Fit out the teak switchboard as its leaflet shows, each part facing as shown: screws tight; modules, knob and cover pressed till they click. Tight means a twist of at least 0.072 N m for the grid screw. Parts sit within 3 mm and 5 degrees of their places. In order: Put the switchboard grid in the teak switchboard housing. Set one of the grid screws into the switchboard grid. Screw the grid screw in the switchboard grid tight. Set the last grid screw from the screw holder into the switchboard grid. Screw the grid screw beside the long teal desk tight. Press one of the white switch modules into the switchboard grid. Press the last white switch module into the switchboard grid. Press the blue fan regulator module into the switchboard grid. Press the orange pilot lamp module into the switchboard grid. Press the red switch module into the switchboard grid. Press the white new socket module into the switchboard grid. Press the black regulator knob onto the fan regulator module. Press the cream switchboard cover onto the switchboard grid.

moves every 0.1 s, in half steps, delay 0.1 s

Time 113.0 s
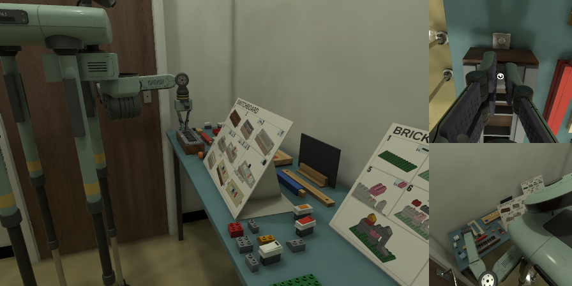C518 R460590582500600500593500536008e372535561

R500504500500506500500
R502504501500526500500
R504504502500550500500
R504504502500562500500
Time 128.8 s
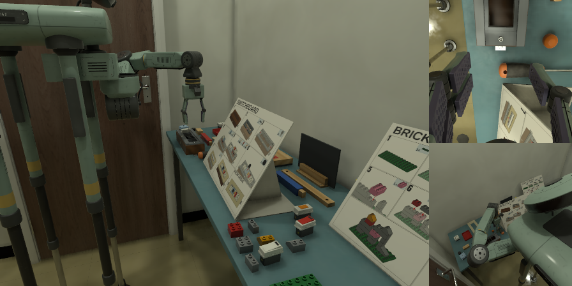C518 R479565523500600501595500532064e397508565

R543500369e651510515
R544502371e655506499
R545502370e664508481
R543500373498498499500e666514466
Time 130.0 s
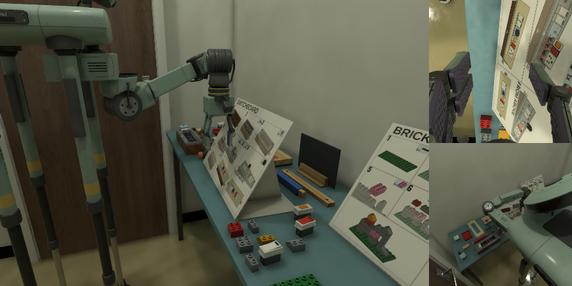C518 R505566442499600501594501534064e486511534

R544500374e557496381
R544500374499498497500
R545502372
R546502371
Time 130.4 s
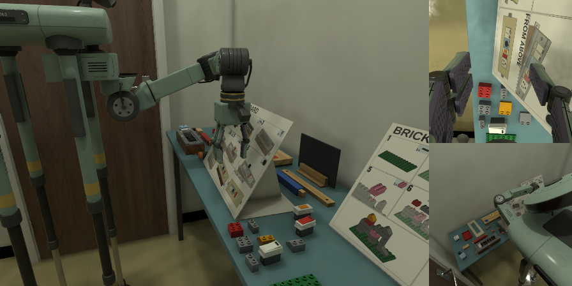C518 R513565416499600501594501535064e499510508

R546502371
R544502374
R543502376
R544502374497498496500
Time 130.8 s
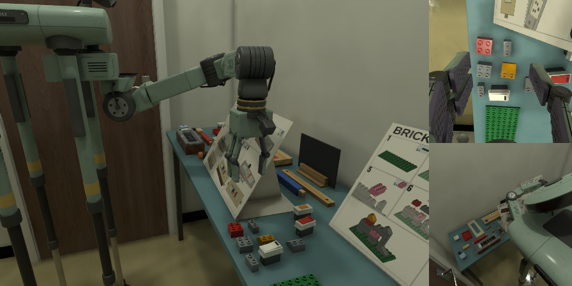C518 R522565389499600501594501535064e503512480

R543508380
R539516396
R531530421
R520544450
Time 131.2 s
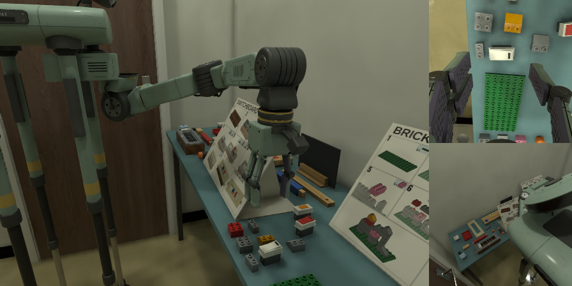C518 R530567365499600501593501536064e498516451

R513558475
R509562491
R505564498
R503560499
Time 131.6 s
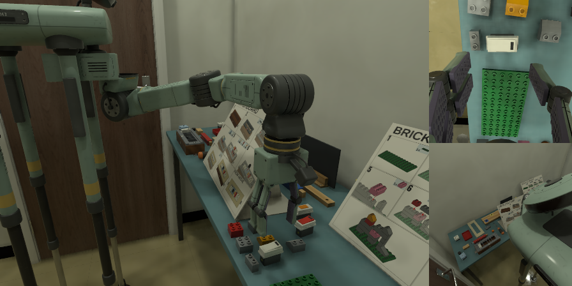C518 R532579360500600500593500536064e496523443

R500554500
R500542500500500500500
R502524501
hold
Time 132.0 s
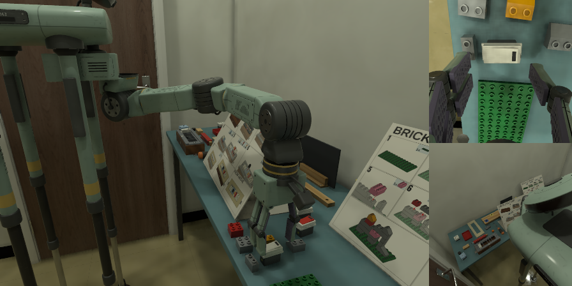C518 R532589360500600500593500536064e498528444

hold
hold
R502510501
R502520501
R502526501
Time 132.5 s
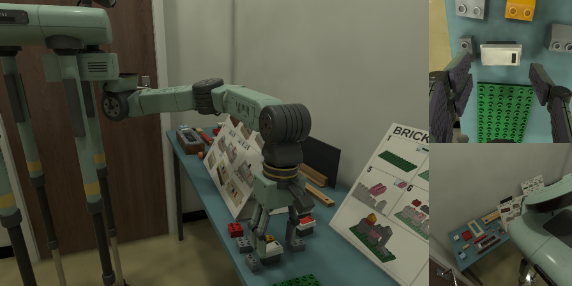C518 R532591360500600500593500536064e498529444

R500522500
hold
R500504500
hold
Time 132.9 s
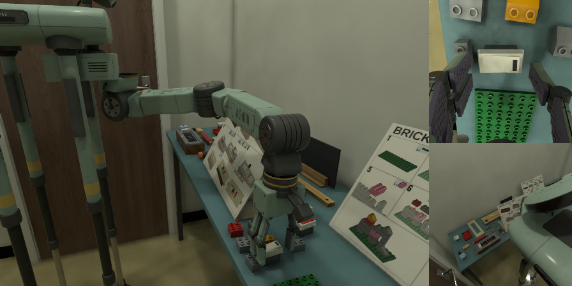C518 R532594360500600500593500536064e498531444

R500500500500500500466
hold
hold
hold
hold
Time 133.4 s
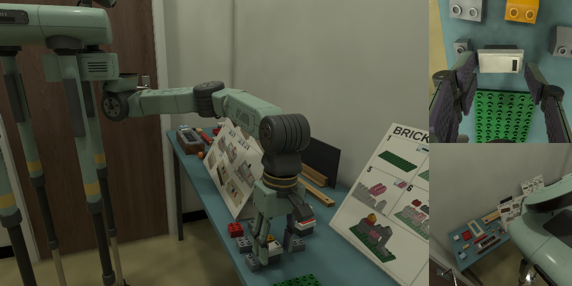C518 R532594360500600500593500536050e498531444

hold
hold
hold
hold
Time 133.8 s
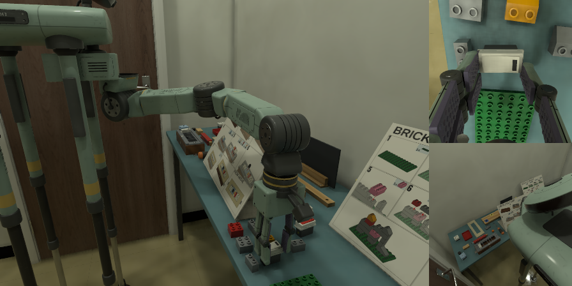C518 R532594360500600500593500536044e498531444

hold
R500480500
R500454500
R500426500
R494412499
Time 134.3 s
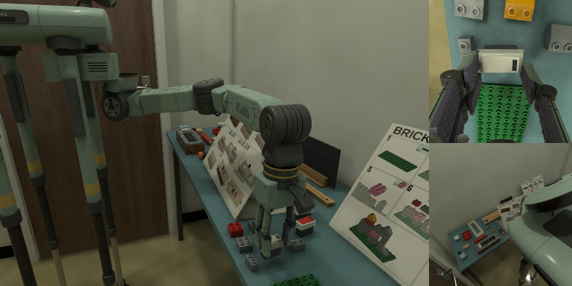C518 R532588360500600500593500536044e498529444

R467416489
R437436487
R419466516
R423488559
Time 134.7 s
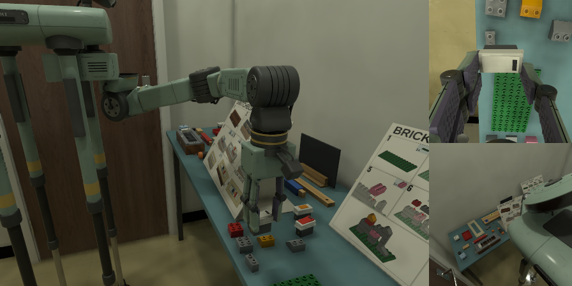C518 R523573359501600500593499536044e496520444

R440498600
R456500621
R466500632
R469500631501502503500
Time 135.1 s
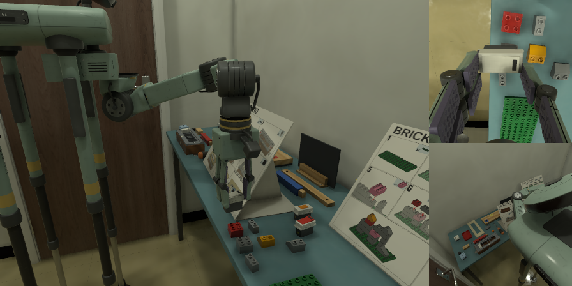C518 R511572380501600499593499536044e502515467

R469502631
R467502630
R466500632
R467500630
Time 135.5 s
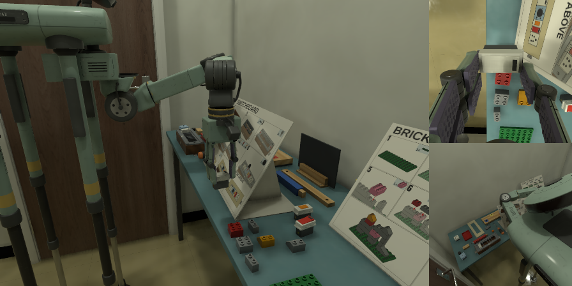C518 R505572407501600499594499535044e502511494

R468500628503502504500
R469502631
R468502632e439516626
R467500630e430522623
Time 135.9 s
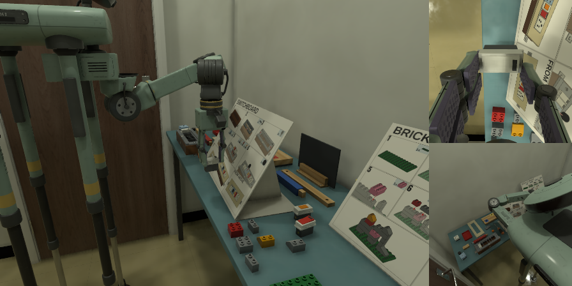C518 R498572434501600499594500534044e494511521

R466500632
R467500630
R468502628502502501500
R468500628
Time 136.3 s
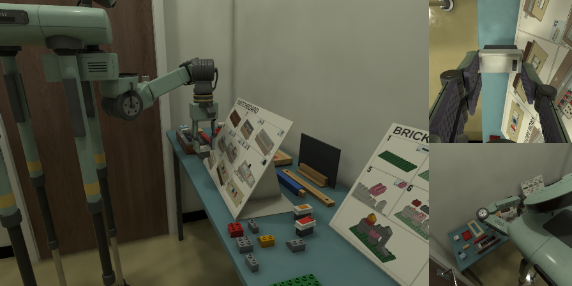C518 R492572461500600500594500534044e477516547

R467500630
R466500632
R465500629e344530560
R466500627e333510540
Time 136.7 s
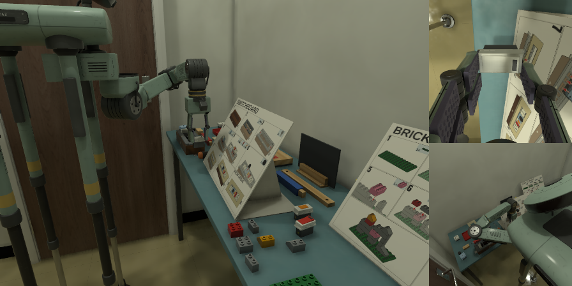C518 R485572488501600499594500533044e449525567

R467500630502502501500e328496522
R468500632e329486502
R467500630e346492488
R468500628e362494479
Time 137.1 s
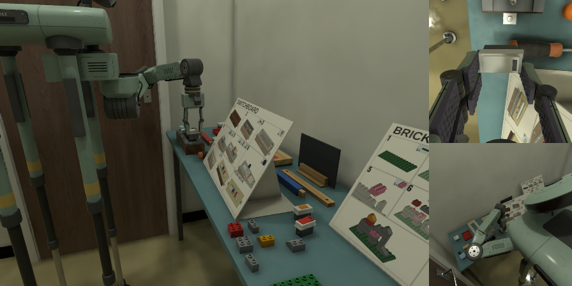C518 R478572515500600499595500532044e413526572

R467500630e380492470
R467500630e404506472
R467500630502502501500e418498470
R468500628e435486470
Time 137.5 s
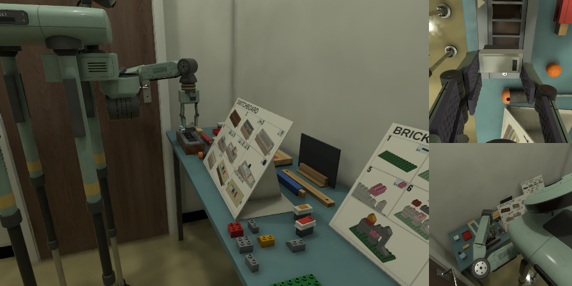C518 R472572541500600499595500532044e388526567

R470500616
R476506592503500499500
R486518560
R494526528
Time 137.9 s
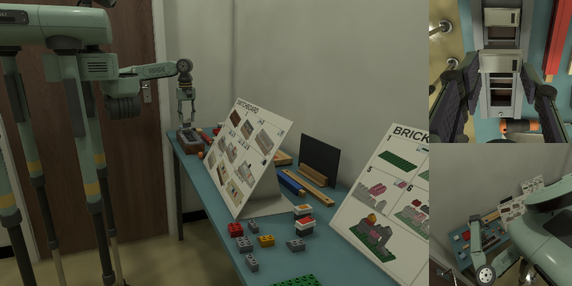C518 R466573563500600500595500531044e377526563

R500518509
hold
R500500500
hold
R500504500
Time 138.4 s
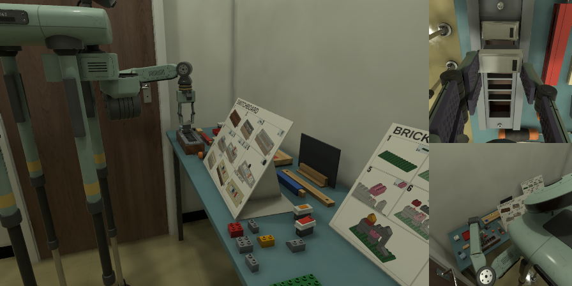C518 R466576565500600500595500531044e376528563

R500518500
R498534499
R497538501
R499534502
